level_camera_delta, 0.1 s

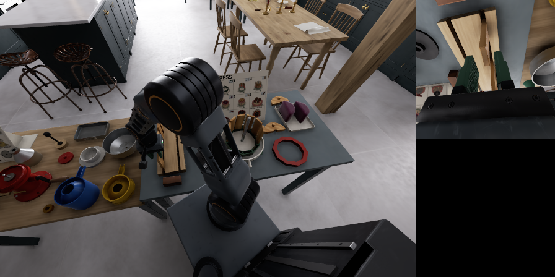R -230 597 336, 0 100 1, -98 0 -18, 28. Base. Camera 1522, 0 82 57, 100 0 0

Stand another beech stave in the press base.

R500504500499499501500
